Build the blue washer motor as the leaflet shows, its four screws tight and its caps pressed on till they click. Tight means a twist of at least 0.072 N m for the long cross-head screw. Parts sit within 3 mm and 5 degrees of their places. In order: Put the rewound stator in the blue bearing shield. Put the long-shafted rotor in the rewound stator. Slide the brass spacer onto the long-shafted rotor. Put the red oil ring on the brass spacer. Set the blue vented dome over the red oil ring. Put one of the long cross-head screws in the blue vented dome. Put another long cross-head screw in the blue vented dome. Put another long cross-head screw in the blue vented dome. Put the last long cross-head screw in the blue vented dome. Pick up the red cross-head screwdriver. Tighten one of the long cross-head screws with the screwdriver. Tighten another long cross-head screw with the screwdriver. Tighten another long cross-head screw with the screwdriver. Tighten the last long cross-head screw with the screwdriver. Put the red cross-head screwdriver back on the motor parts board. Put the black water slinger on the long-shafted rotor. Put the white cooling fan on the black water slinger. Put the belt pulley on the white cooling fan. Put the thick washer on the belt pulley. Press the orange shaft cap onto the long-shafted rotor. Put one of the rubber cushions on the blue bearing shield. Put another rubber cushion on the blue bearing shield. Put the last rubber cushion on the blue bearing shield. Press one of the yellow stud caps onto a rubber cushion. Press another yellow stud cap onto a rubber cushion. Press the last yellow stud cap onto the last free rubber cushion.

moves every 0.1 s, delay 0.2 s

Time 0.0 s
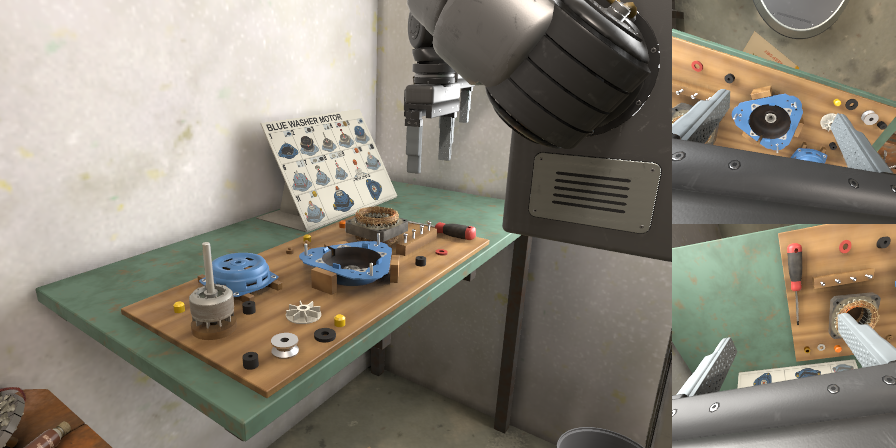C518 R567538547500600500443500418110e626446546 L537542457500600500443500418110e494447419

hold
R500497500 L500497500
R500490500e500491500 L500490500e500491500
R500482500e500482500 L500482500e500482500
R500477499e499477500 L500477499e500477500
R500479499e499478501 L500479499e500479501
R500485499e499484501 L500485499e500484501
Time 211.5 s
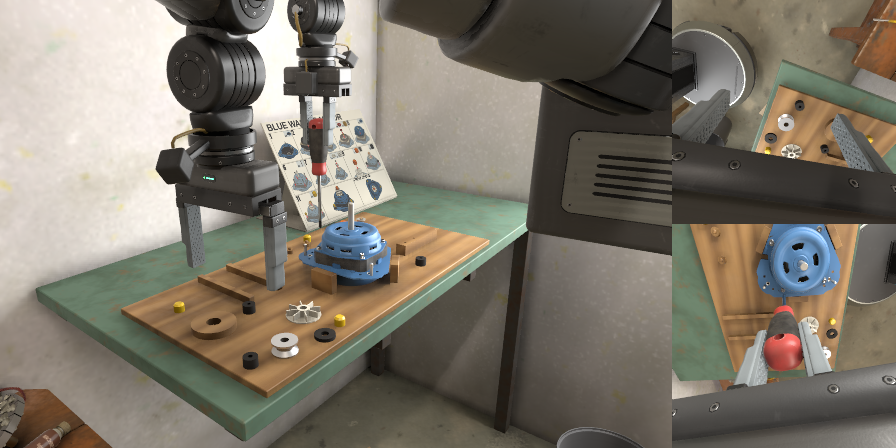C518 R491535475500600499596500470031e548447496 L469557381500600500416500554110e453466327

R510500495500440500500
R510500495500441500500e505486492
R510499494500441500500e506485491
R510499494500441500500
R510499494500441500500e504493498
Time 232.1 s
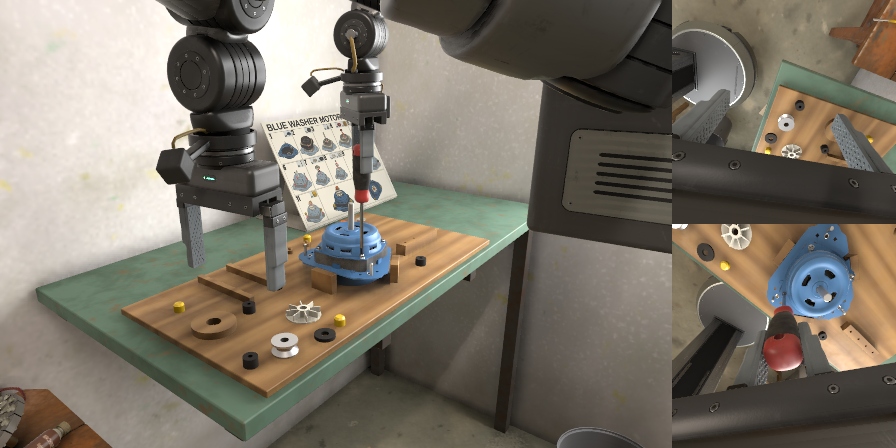C518 R509546464502600500496500600031e551445499 L469557381500600500416500554110e453466327

R500502501500564500500
R500502500500565500500
R500502500500564500500e500509507
R500502500500564500500
R500502500500565500500
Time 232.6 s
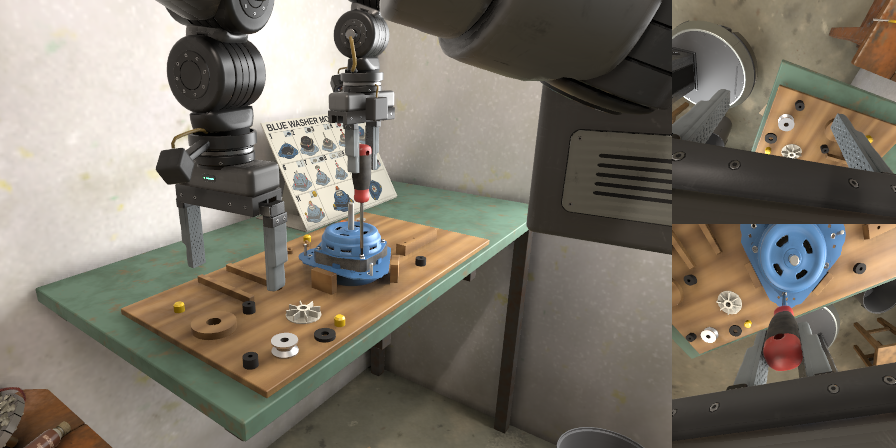C518 R509546464500600498593500537031e551450503 L469557381500600500416500554110e453466327

R500502500500565500500e500509506
R500502501500565500500
R500502501500565500500
R501502501500565500500e499509504
R501502501500566500500
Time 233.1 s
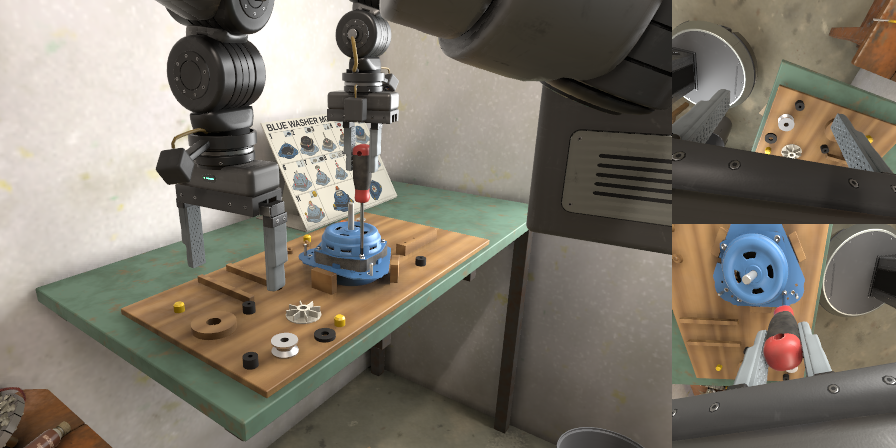C518 R509546464499600499574500433031e551454505 L469557381500600500416500554110e453466327

R501502501500565500500
R500502501499561500500e497507501
R500502500499540500500
R500502500500518500500
hold
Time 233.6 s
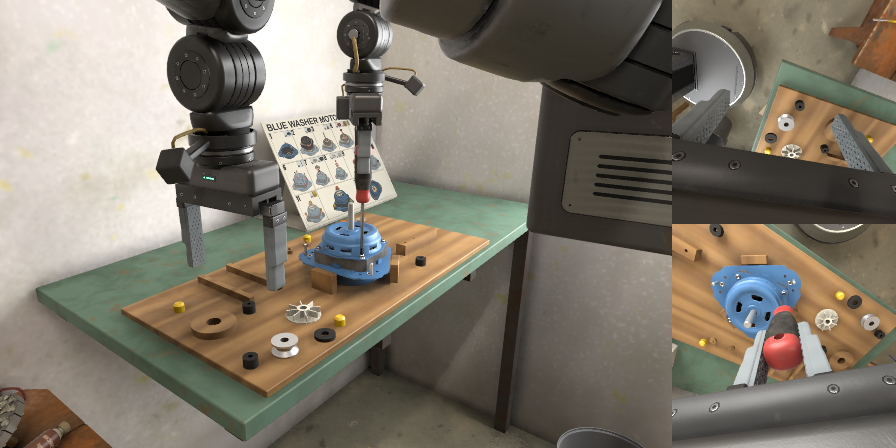C518 R509546465499600500494500400031e550457506 L469557381500600500416500554110e453466327

hold
R500499500
R501497500499496500500
R501497500499475500500
R500498500500452500500
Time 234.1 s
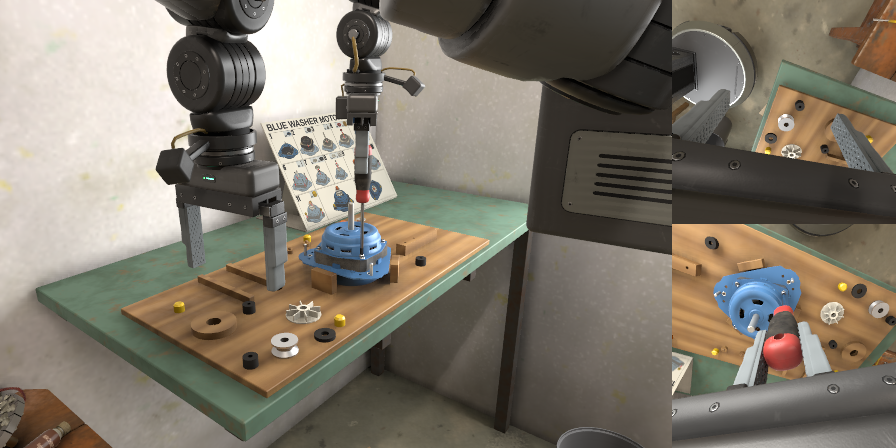C518 R509545465499600500496500400031e550457506 L469557381500600500416500554110e453466327

R500499500500439500500e502492497
R500500500500437500500
R500500500500436500500
R500500499500436500500e501492496
R501499500500436500500
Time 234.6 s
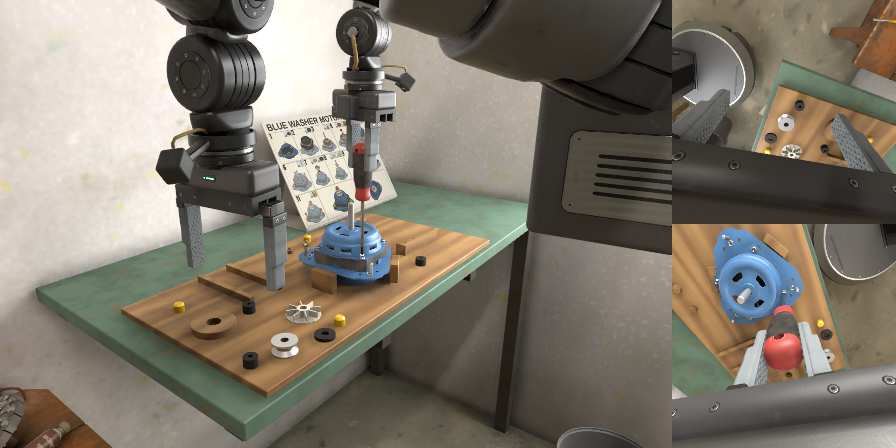C518 R509545464499600499579500438031e551454505 L469557381500600500416500554110e453466327

R501499500500436501500
R501499500500437501500e501491495
R500500500500437500500
R500499500501436500500
R500500500500435500500e500491492
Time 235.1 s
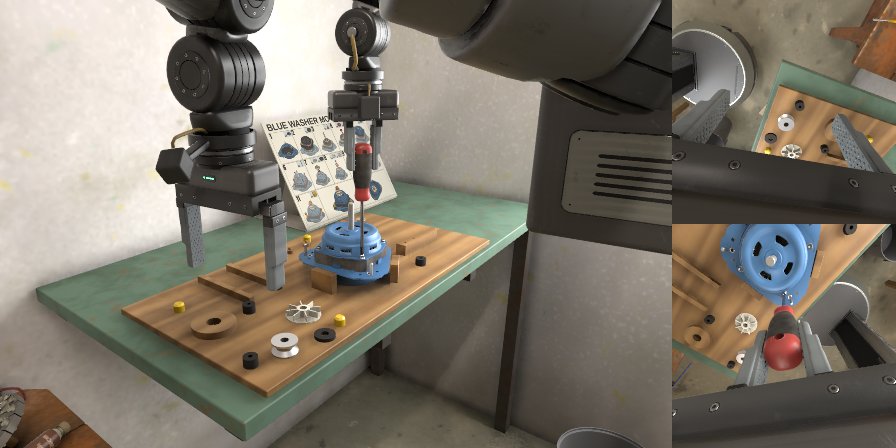C518 R509545464501600498584500554031e552450503 L469557381500600500416500554110e453466327

R500500500500436500500
R500499500500437500500
R501499500500437500500e500490492
R501499501500436500500
R500500500500436500500
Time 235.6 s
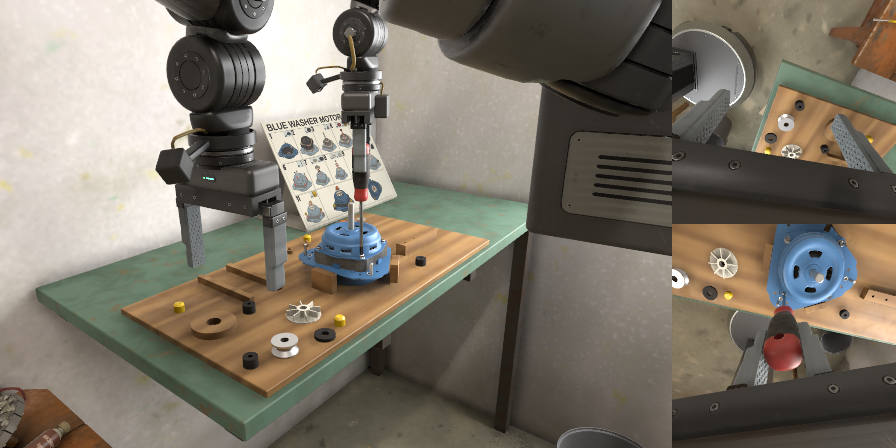C518 R509545465502600500499500600031e551445499 L469557381500600500416500554110e453466327

R500500500500436500500e500490491
R500499500500436500500
R500499500500436500500
R500500500500436500500e502491492
R500500500500441500500
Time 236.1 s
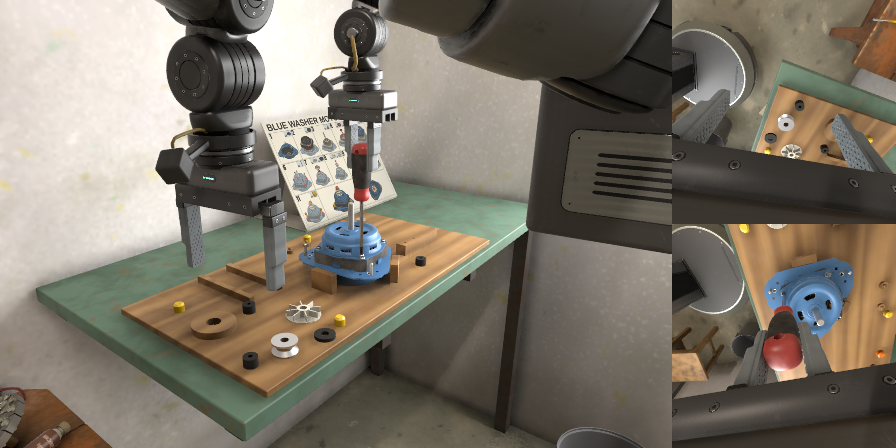C518 R509545465501600502405500532031e551441495 L469557381500600500416500554110e453466327

R500502500500461500500
R500504500500488500500
R500504500500522500500
R500503500500548500500e498507506
R500502500499561500500
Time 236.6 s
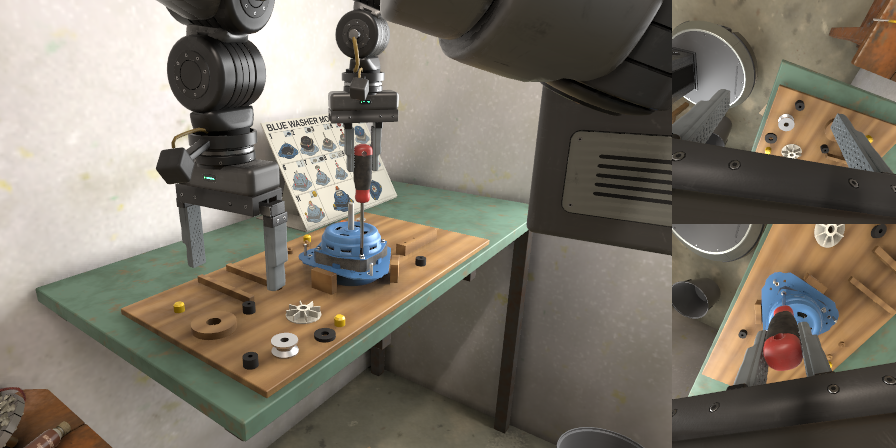C518 R509546464501600502400500509031e551439493 L469557381500600500416500554110e453466327

R500502500500564501500
R500502500500565501500e499510509
R500502501500566501500
R500502501500566501500
R500502501500564500500e500510509
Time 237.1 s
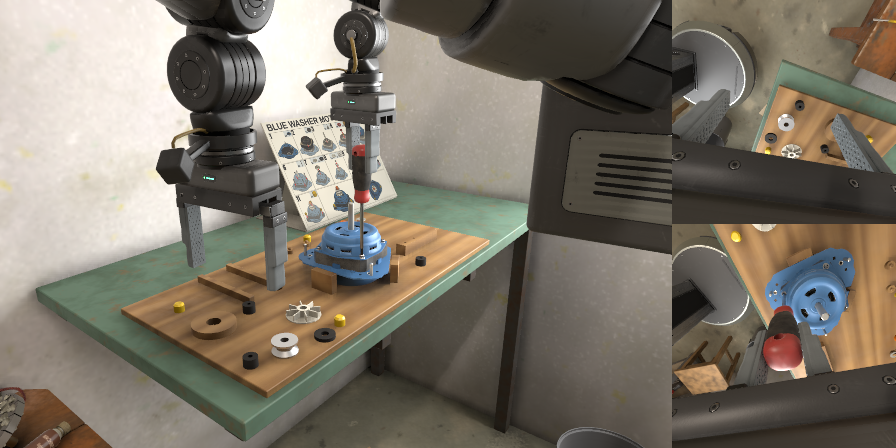C518 R509546464502600501453500589031e551444497 L469557381500600500416500554110e453466327

R499502501500565500500
R500502500500565500500
R500502500500564500500e500510507
R500502500500565500500
R500502501500565500500
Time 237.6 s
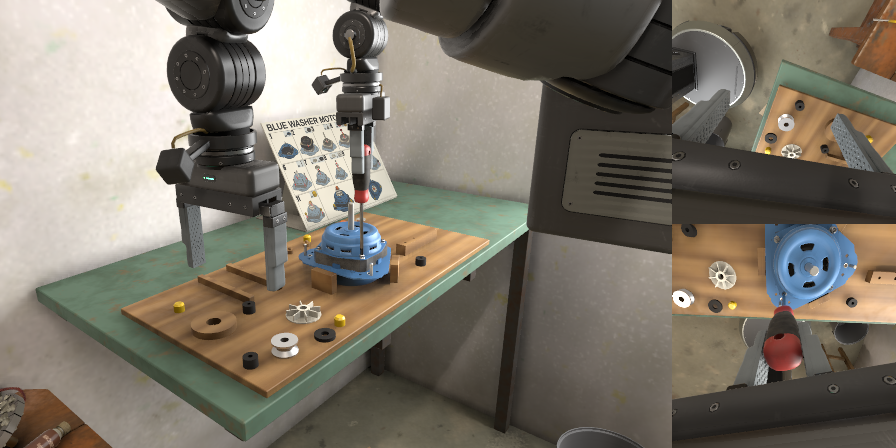C518 R509546464501600499568500574031e551448501 L469557381500600500416500554110e453466327

R500502501500565500500e500509507
R500502501500565500500
R500502500500565500500
R500502500500565500500
R500502500500565500500e499508504
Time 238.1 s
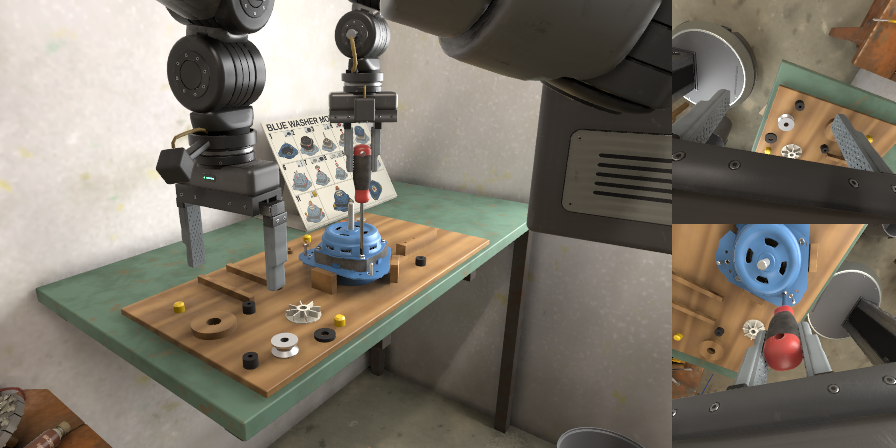C518 R509546464499600499596500471031e551453505 L469557381500600500416500554110e453466327

R500502501500565500500
R501502501500564500500
R501502501500564500500e498508503
R500502501500561500500
R500502500500541500500
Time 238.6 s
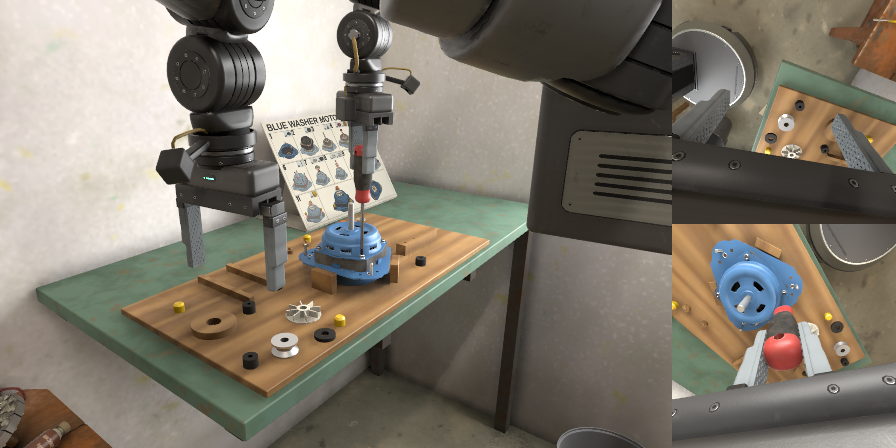C518 R509546464498600500527501404031e551457506 L469557381500600500416500554110e453466327

hold
hold
R500502500499501500500
hold
hold
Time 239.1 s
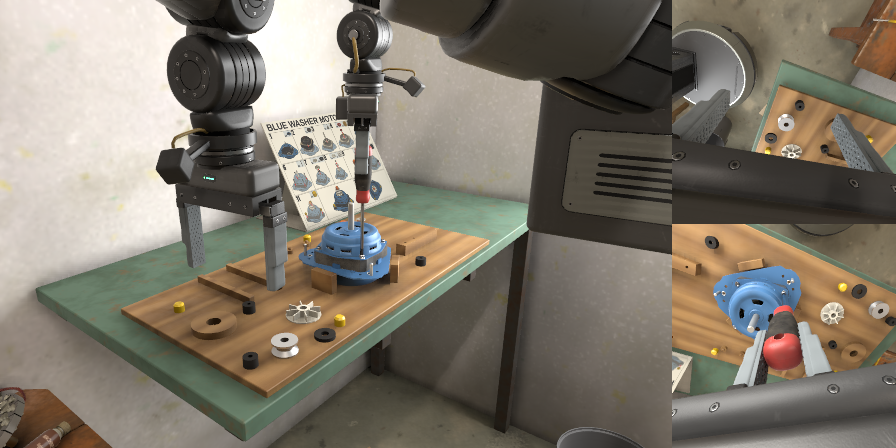C518 R509546465499600501491501400031e550458506 L469557381500600500416500554110e453466327

R500499500
R500497500500496500500
R500497500500475500500e503493499
R501498500500452500500
R501499499500440500500
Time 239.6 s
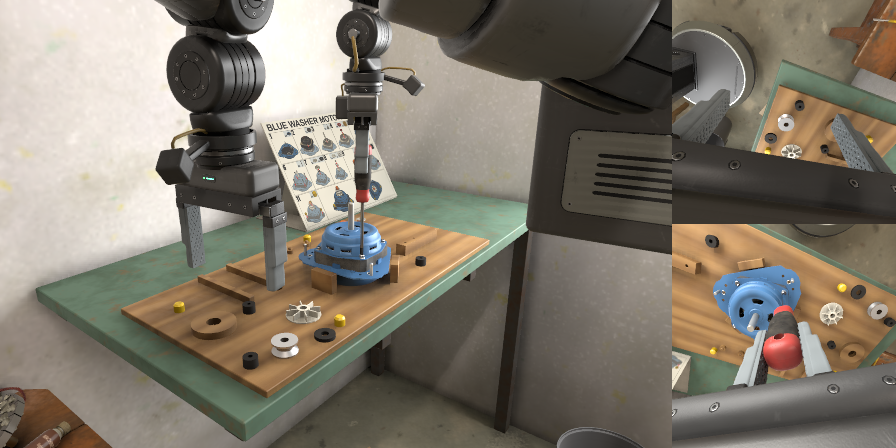C518 R509545465499600500505500400031e551457506 L469557381500600500416500554110e453466327

R500499499500437500500e502492497
R500500500500436500500
R500500500500437500500
R501500500500436500500e501492496
R500499500500436500500
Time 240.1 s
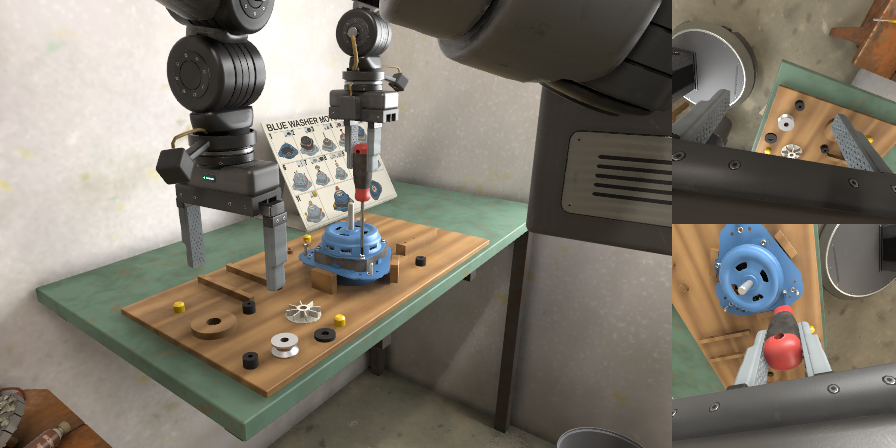C518 R509545464500600498595500468031e551454505 L469557381500600500416500554110e453466327

R501499500500436500500
R501500500500436500500e500491494
R500500500500436501500
R500499500500436501500
R501500500500436500500e500490491
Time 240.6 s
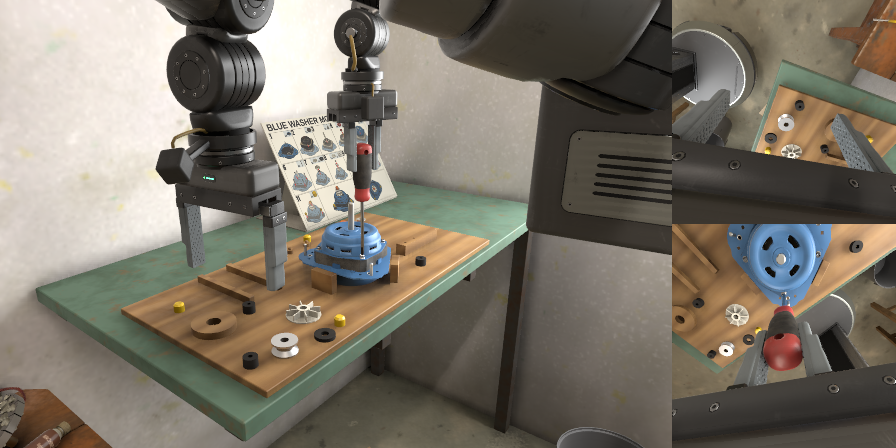C518 R509545464501600499578500563031e551449502 L469557381500600500416500554110e453466327

R500499500500436500500
R500499500500436500500
R500499500500436500500
R500500500500437500500e500489490
R500500501500436500500
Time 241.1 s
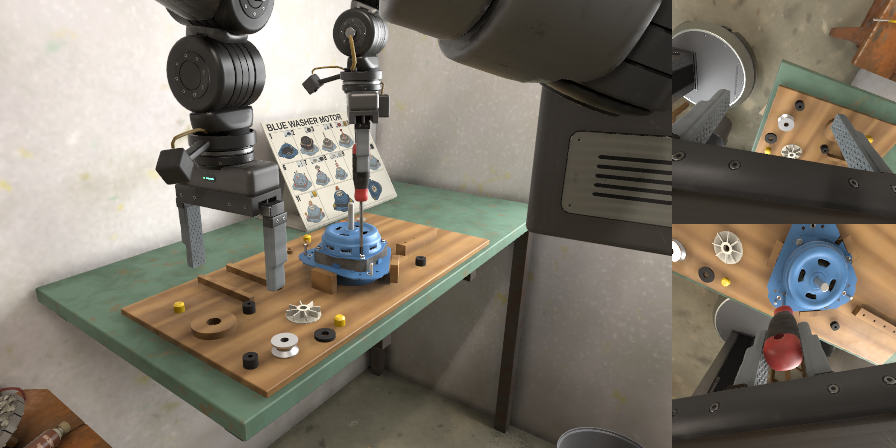C518 R509545464502600500466500594031e551445498 L469557381500600500416500554110e453466327

R500499501500436500500
R501499500500436500500
R500500500500436500500e501490491
R500500500500441500500
R500502500500461500500
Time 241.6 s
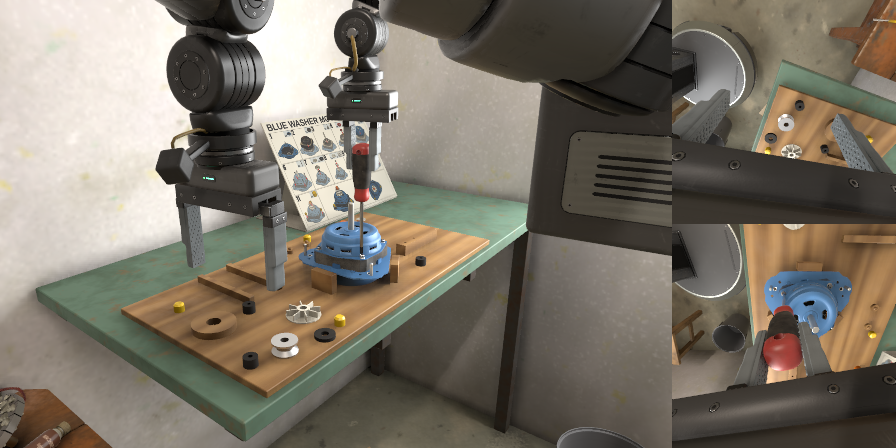C518 R509545465500600502401500511031e552440494 L469557381500600500416500554110e453466327

R500504500500488500500
R500504500500522500500
R500502500500548500500
R500502500500561501500e499509508
R500502500499564501500
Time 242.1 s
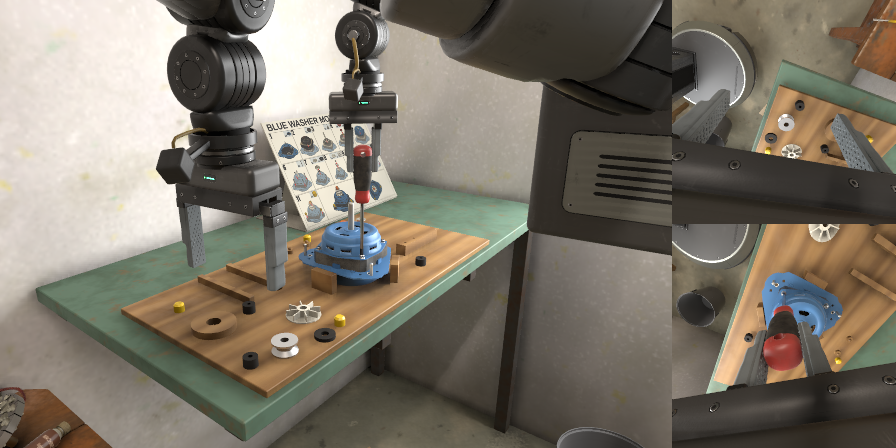C518 R509546464501600502405501530031e551441494 L469557381500600500416500554110e453466327

R500502500500564501500
R500502500500565500500e499510509
R500502501500565500500
R500502501500565501500
R500502500500565501500e500510509
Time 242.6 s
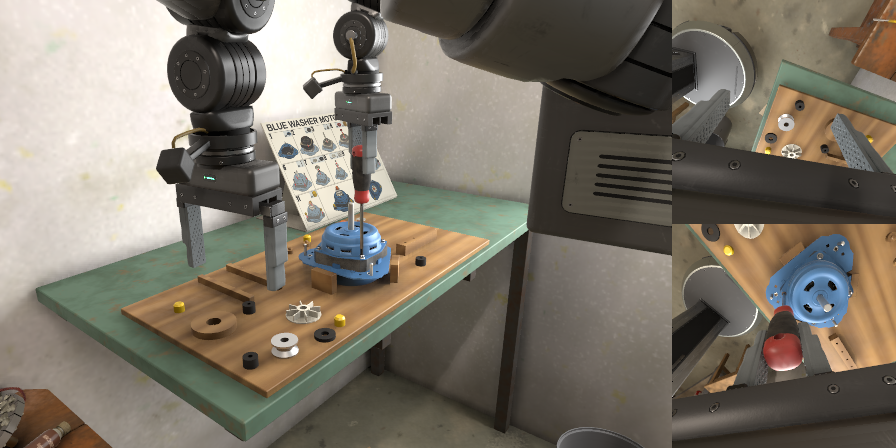C518 R509546464502600500474500596031e551445498 L469557381500600500416500554110e453466327

R500502501500566500500
R500502501500566500500
R500502501500565500500e500509506
R500502500500565500500
R500502500500564500500
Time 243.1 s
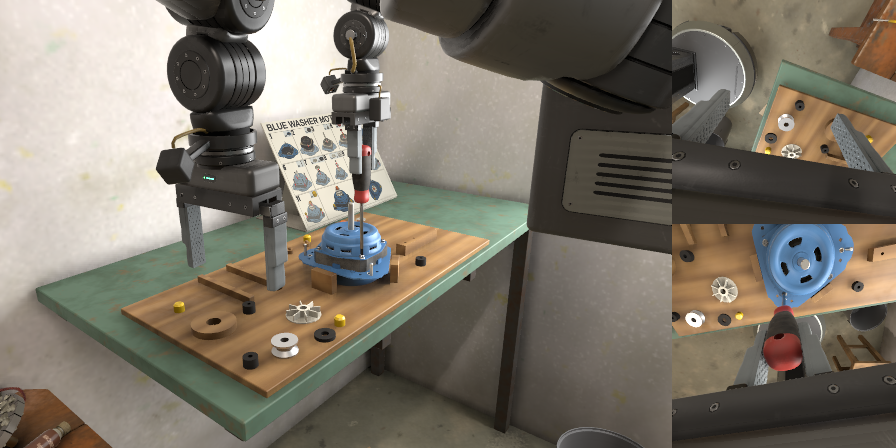C518 R509546464501600498576500565031e551450502 L469557381500600500416500554110e453466327

R500502500500565500500
R500502501500565500500e499509505
R500502501500566500500
R500502501500565500500
R500502501500565500500e498508503
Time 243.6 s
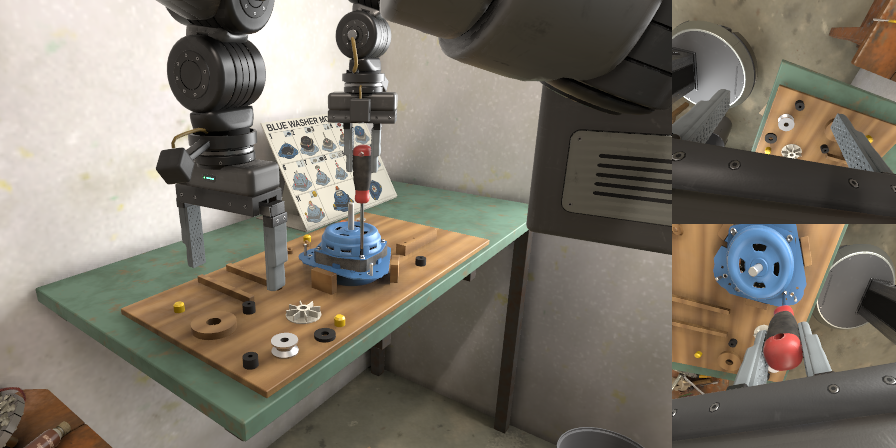C518 R509546464499600499587501450031e551454505 L469557381500600500416500554110e453466327

R500502501500565500500
R500502501500565500500
R500502500500561500500e498507502
R501502500499541500500
R501502500
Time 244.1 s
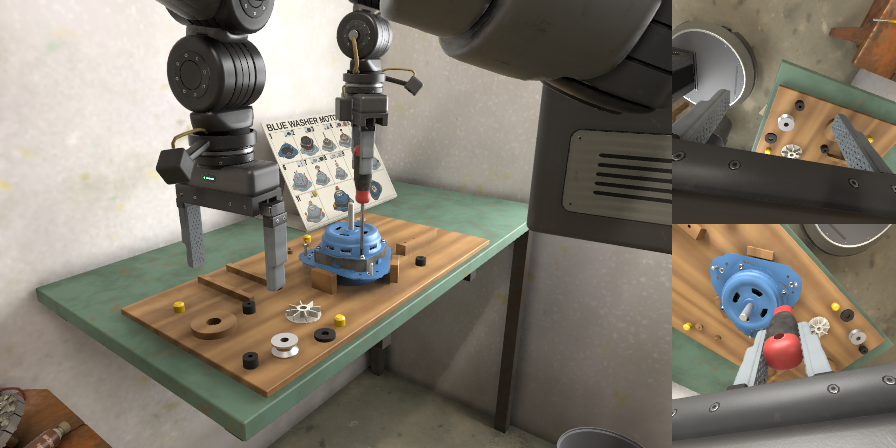C518 R509546465499600501499501400031e550457506 L469557381500600500416500554110e453466327

hold
R500502500500501500500
hold
hold
R500499500e501496499
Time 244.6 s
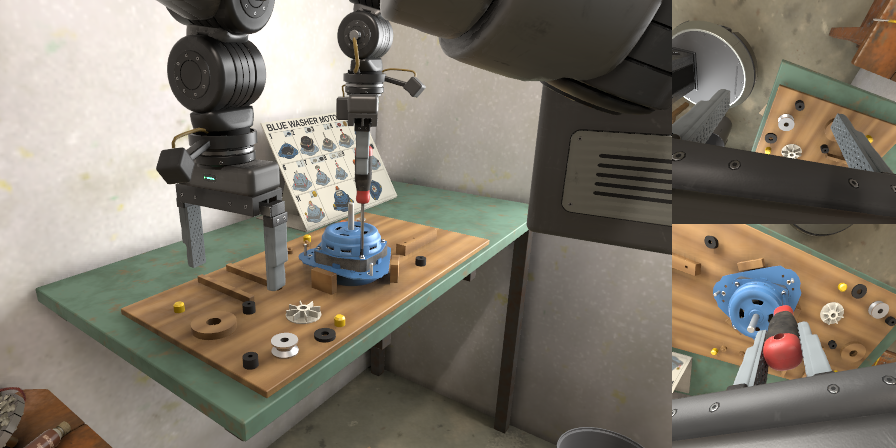C518 R509546465498600501492501400031e550458506 L469557381500600500416500554110e453466327

R500497500499497500500e503489496
R500496500500476500500e504485495
R500498499500452500500e503487495
R501499499500439500500
R501500500500437500500
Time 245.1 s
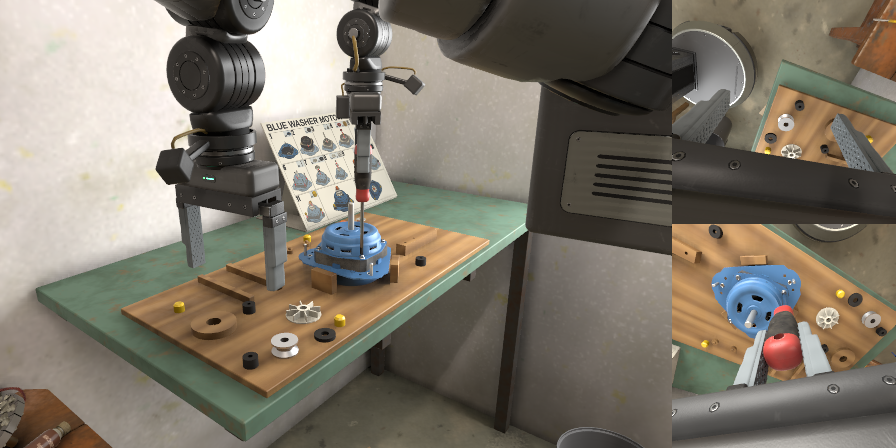C518 R509545464498600500524500403031e551453505 L469557381500600500416500554110e453466327

R500500501500437500500
R500500501500436500500
R500499500500436500500
R501499499500437500500
R501499499500436500500e500491494
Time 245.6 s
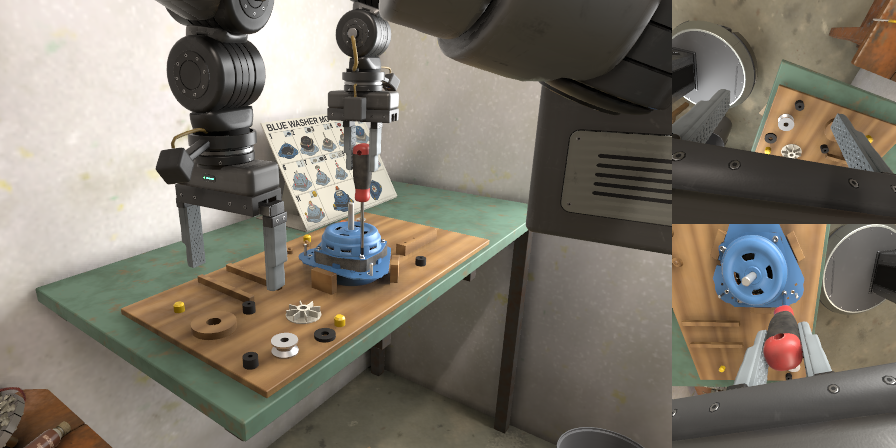C518 R509545465500600498598500479031e552451504 L469557381500600500416500554110e453466327

R500500500500436500500
R500500501500437501500
R500500500500436501500e500490491
R501499500500436500500
R501499500501436500500
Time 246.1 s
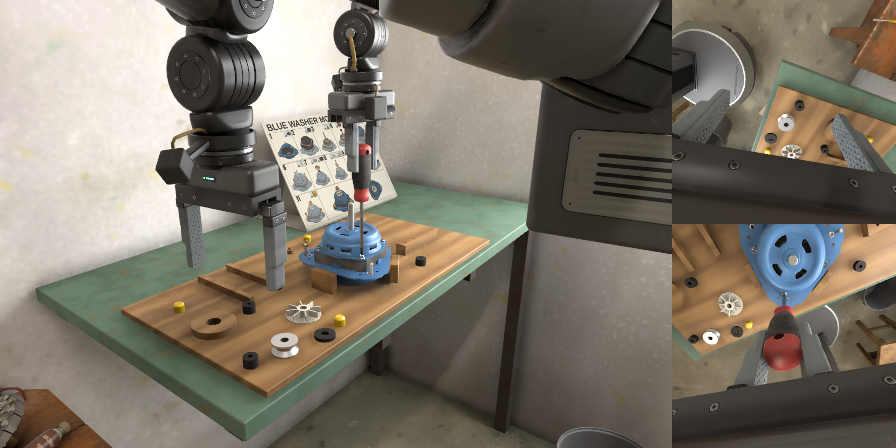C518 R509546465501600499553500585031e552447501 L469557381500600500416500554110e453466327

R500499500500436500500
R500500500500437500500e500490490
R500500501500437500500
R500499500500437500500
R500499500500436500500e500491491
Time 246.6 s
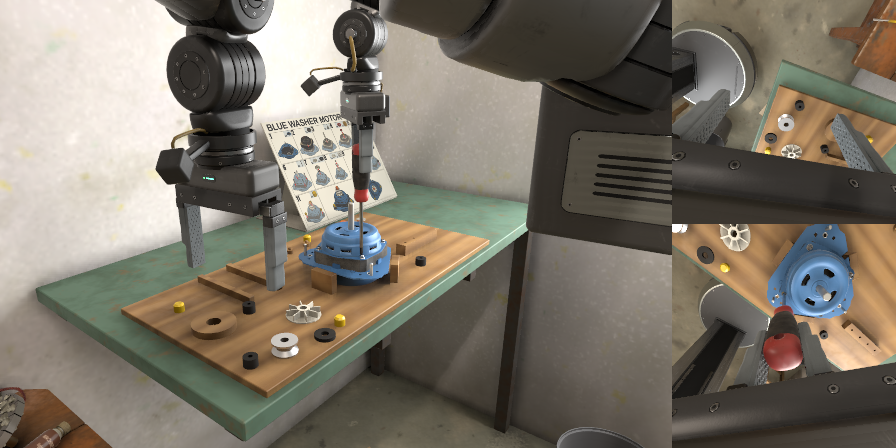C518 R509545465502600501456500590031e551442496 L469557381500600500416500554110e453466327

R500499500500436500500
R500500500500435500500
R500500500500440500500
R500502500500461500500e499502501
R500504500500488500500e498510508
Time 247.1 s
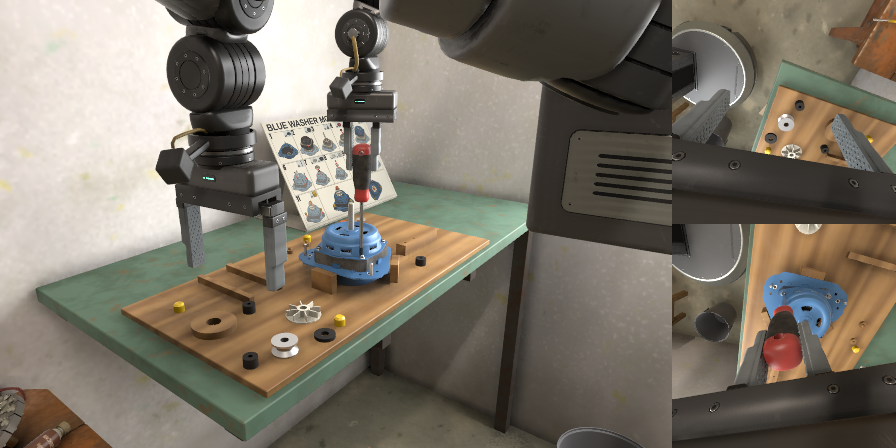C518 R509545465500600502400500493031e552438492 L469557381500600500416500554110e453466327

R500504500500519500500e497514512
R500503501499543500500e499513512
R500502501499556501500
R500502500500560501500
R500502500500559500500
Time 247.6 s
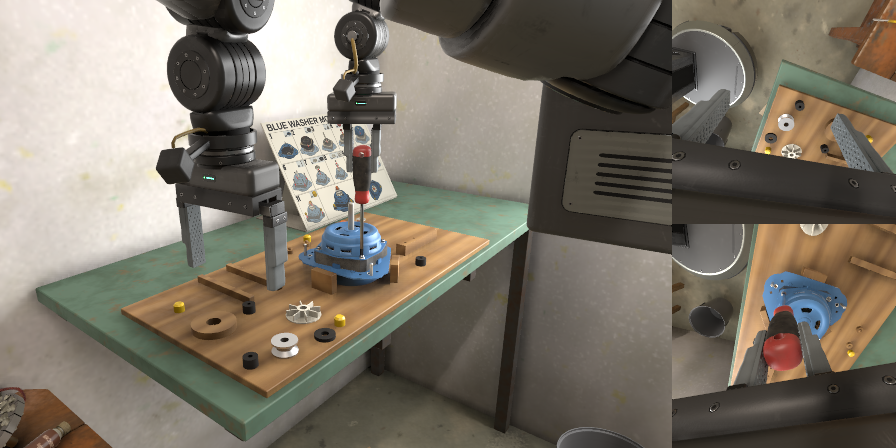C518 R509546465501600501411501545031e551443496 L469557381500600500416500554110e453466327

R500502500500559500500
R500502500500559501500e500508507
R500502500500560501500
R500502501500560501500
R500502501500559500500
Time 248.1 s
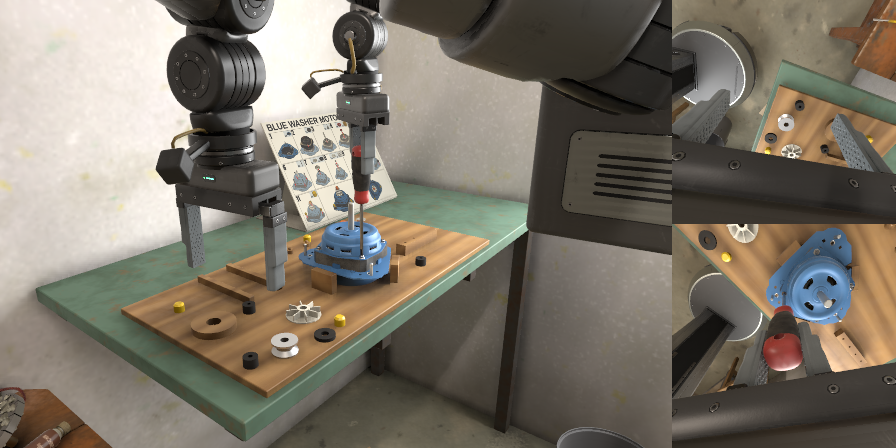C518 R509546464502600500492500600031e551447500 L469557381500600500416500554110e453466327

R500502501500559500500e500508506
R500502500500559500500
R500502500500559500500
R500502500500560500500
R500502501500560500500e500504503
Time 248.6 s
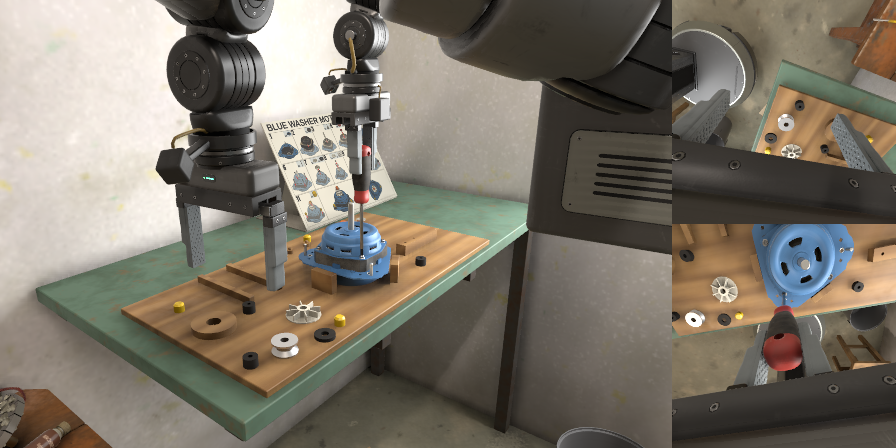C518 R509546464501600498581500559031e551452504 L469557381500600500416500554110e453466327

R500502501500560500500
R500502500500559500500e500504502
R500502500500559500500
R500502501500559500500
R500502501500556500500e499506503
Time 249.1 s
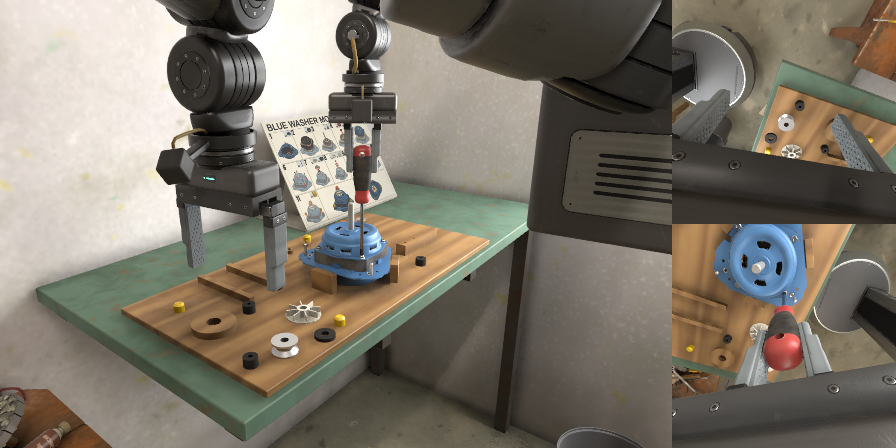C518 R509546464499600499593501462031e551454505 L469557381500600500416500554110e453467327

R500502501500538500500
hold
hold
hold
R500500500500500500500
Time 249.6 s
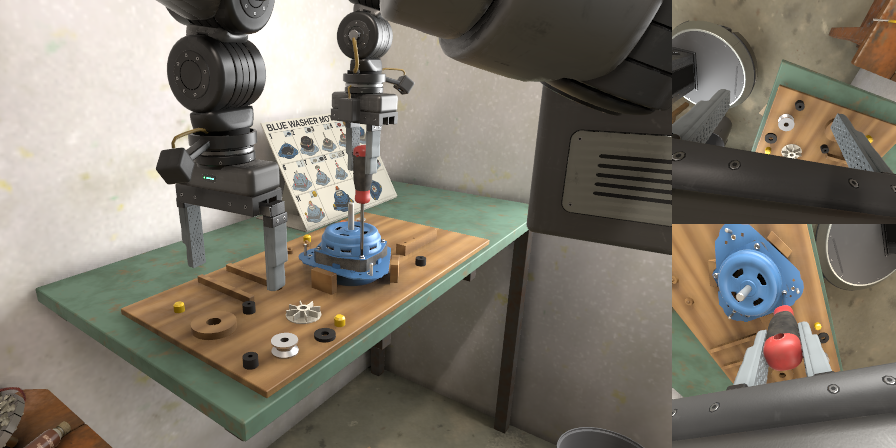C518 R509546464498600499569501428031e551456506 L469557381500600500416500554110e453466327

R501498500500497500500
R501497500500493500500
R500497500500489500500
R500497500500488499500
R500497500500489500500
R500493500500493500500
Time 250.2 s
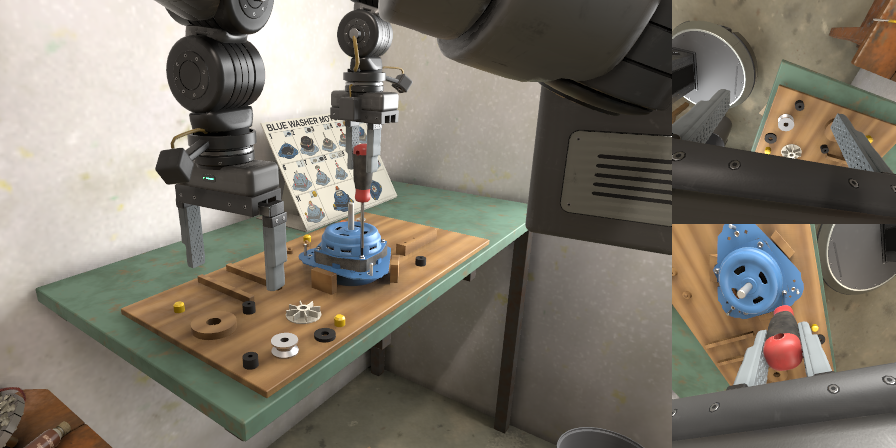C518 R509545464499600499578500438031e551455506 L469557381500600500416500554110e453466327

R501487500500495500500
R501477502500485500500
R502472504500470500500
R503478510500456500500e514480499
R504490515500448500500e513486502
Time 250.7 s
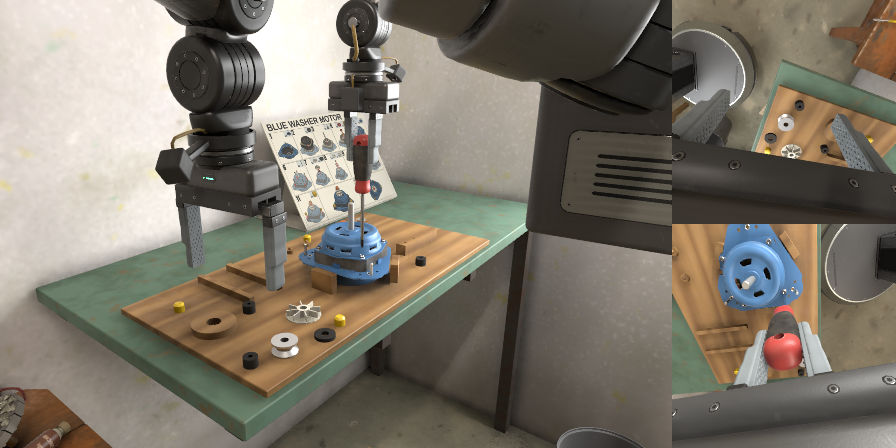C518 R509537465499600499592500461031e554449505 L469557381500600500416500554110e453466327

R504498519500443500500e512491505
R504500520500442500500e511493505
R505499520500442500500e511493504
R505498519500442500500e511493503
R504498518501442500500e509493502
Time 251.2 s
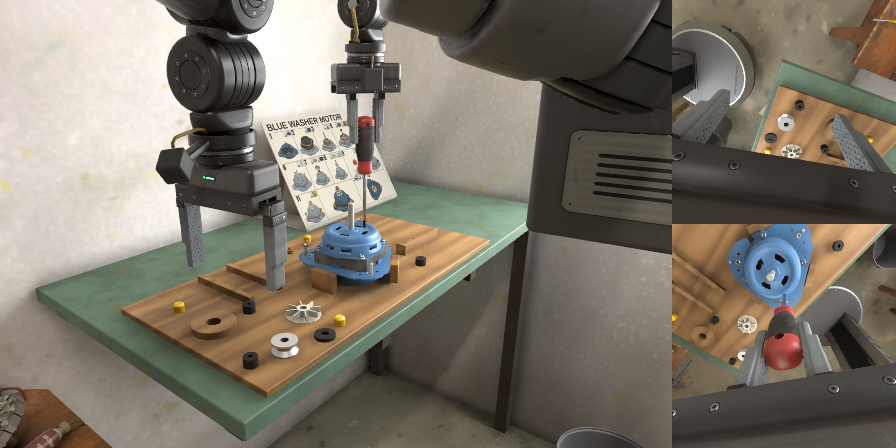C518 R511535473501600498590500544031e561444507 L469557381500600500416500554110e453466327

R503499518500441500500e508493501
R500500518500442500500e506493499
R496500518500442500500e503493497
R492500516500442500500e499493494
R489499515500442500500
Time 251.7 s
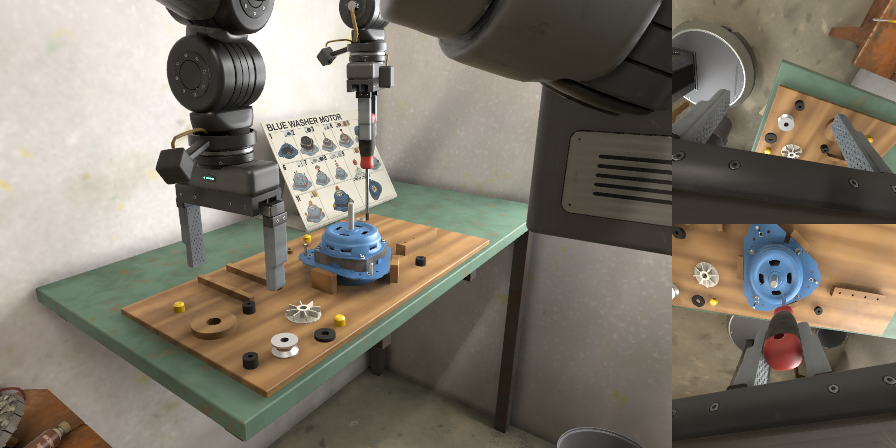C518 R512535483502600500499500600031e564441507 L469557381500600500416500554110e453466327

R487500514500442501500e495502497
R486501514500442501500e494506500
R486501515500441500500e494508501
R487501515500441500500e493508501
R488502514500443500500e494507501
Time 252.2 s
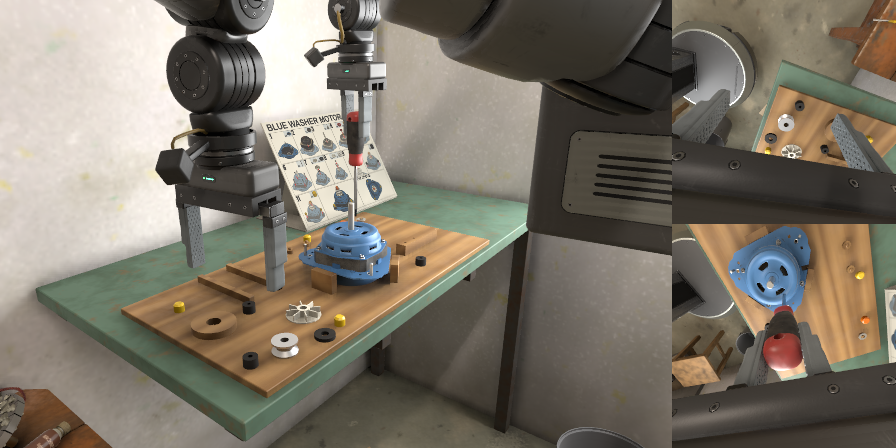C518 R506535490501600501420500560031e561441506 L469557381500600500416500554110e453466327

R489503512500447500500e494503498
R492508507501461500500
R497511503501476500500
R499509501500489500500
hold
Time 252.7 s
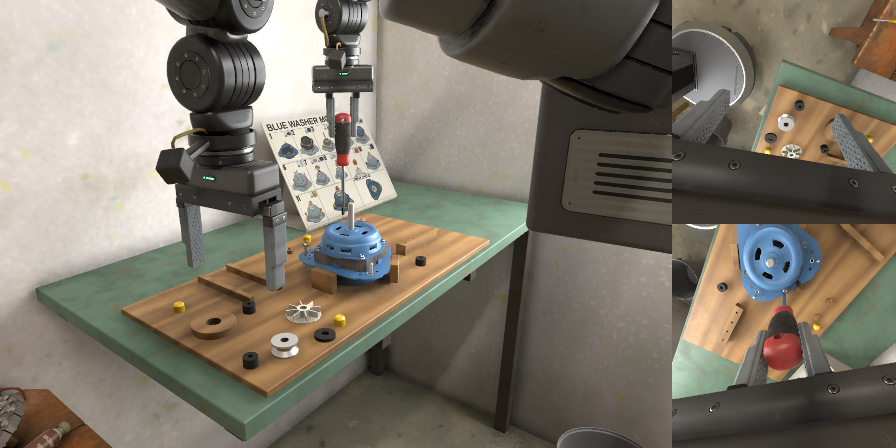C518 R501538496500600502403501477031e558444505 L469557381500600500416500554110e453466327

hold
hold
hold
R500508500
R500516500
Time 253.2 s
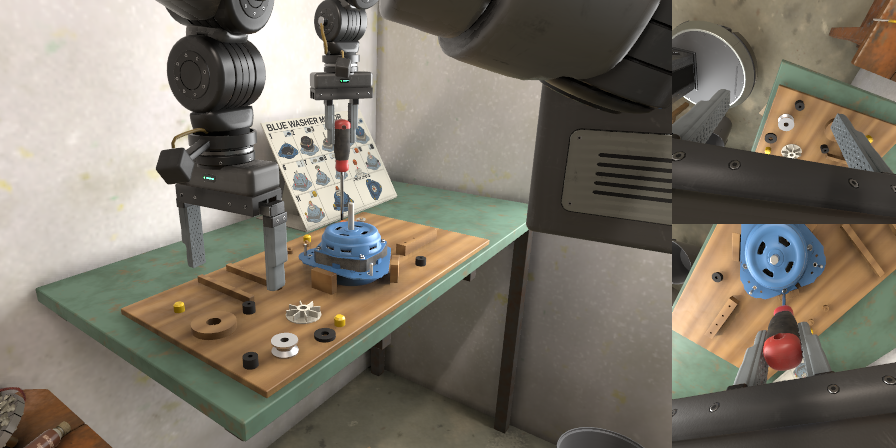C518 R501539496500600502403501474031e558444505 L469557381500600500416500554110e453466327

R500518501
R500513500
R500506500
hold
hold
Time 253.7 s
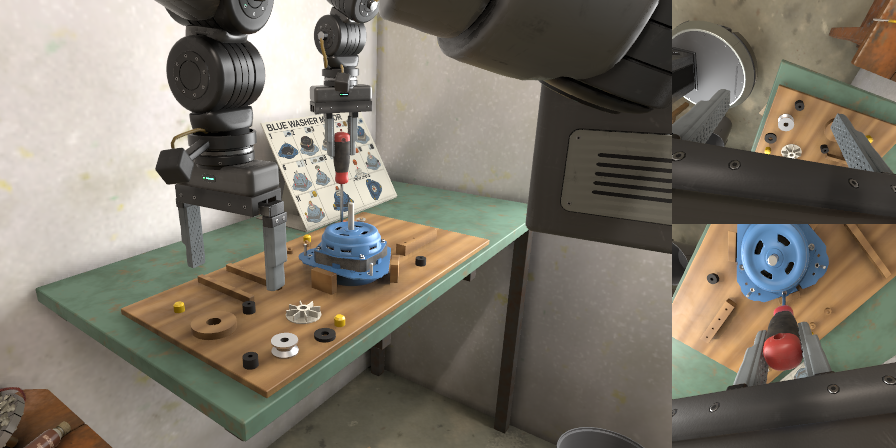C518 R501545496500600502403501474031e556448507 L469557381500600500416500554110e453466327

R500502500
hold
R500502500500512500500
R500503500500535500500
R500503500500553500500
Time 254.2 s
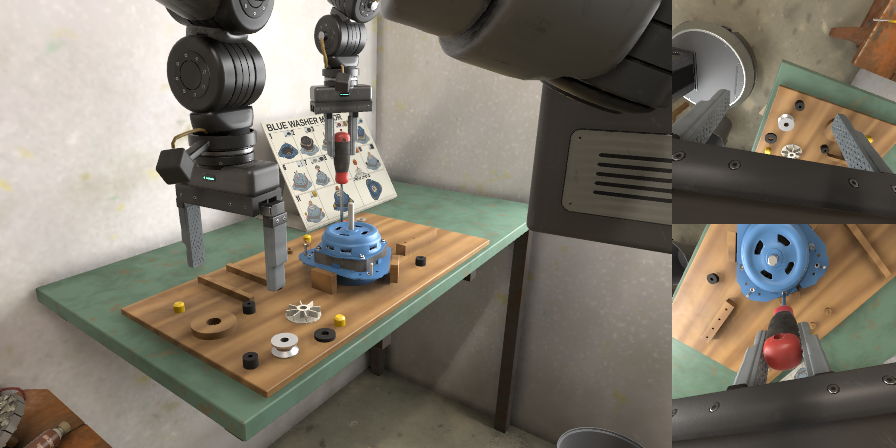C518 R501545496500600502401501486031e556448507 L469557381500600500416500554110e453466327

R500502500500559501500
R500502500500560501500
R500502500500561501500
R500502501500562501500e501511507
R500502500500562501500
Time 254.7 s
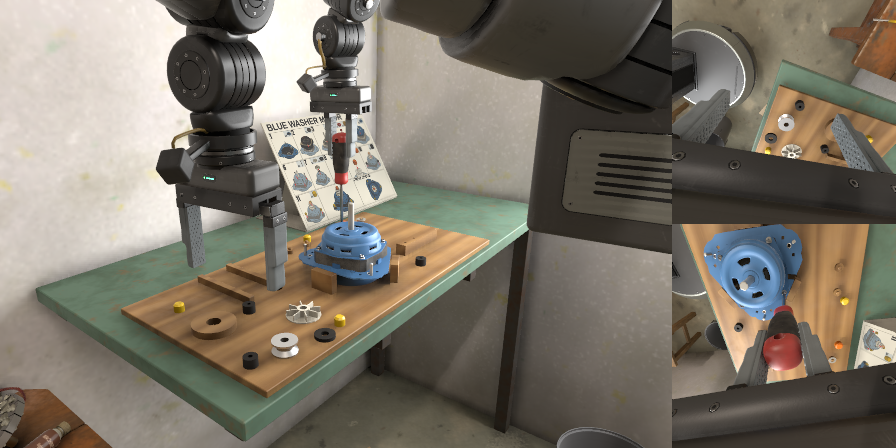C518 R501545496502600501429500570031e556454510 L469557381500600500416500554110e453466327

R500502500500561501500
R500502500500560501500e501504503
R500502501500561500500
R499502501500561500500e501500501
R500502501500561500500e502501502
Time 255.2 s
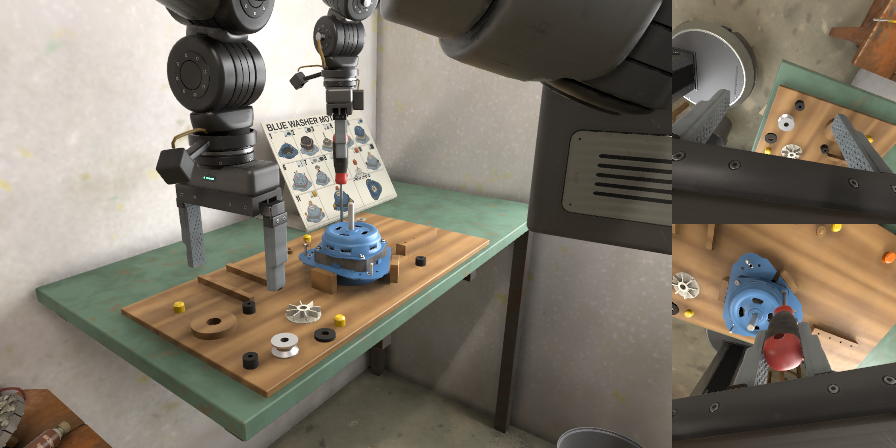C518 R501545496502600499538500593031e556458512 L469557381500600500416500554110e453466327

R500502500500561500500e502501502
R500502500501561500500e502501502
R500502500501560500500
R500502501500561500500e501501502
R500502501500561500500
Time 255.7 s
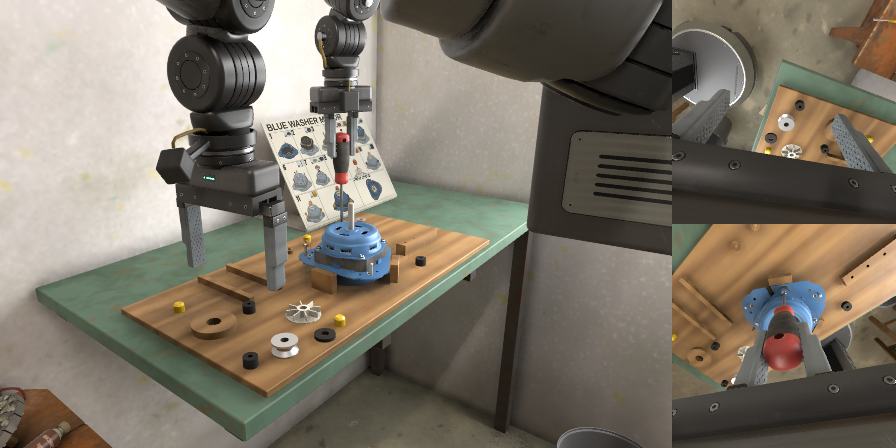C518 R501545496500600498597501523031e557458514 L469557381500600500416500554110e453466327

R500502501500562500500e501499500
R500502500500561500500e500499499
R500502501500561500500
R500502500500561500500e499501500
R500502501500561500500e499500499
